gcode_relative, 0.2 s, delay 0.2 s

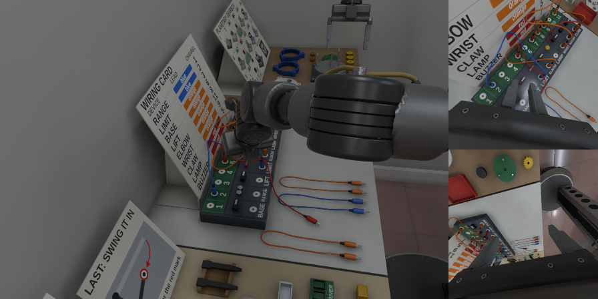R 381 -392 244, 0 42 -91, -100 0 0, 100. L 630 70 150, 24 -48 -84, -89 -45 0, 22. Base. Camera 469 762 739, 23 -75 -63, -97 -23 -8

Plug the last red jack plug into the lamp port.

T2 G91 G1 X-26.4 Y4.6 Z0.6 A5.6 B3.5 C5.1 S22.4
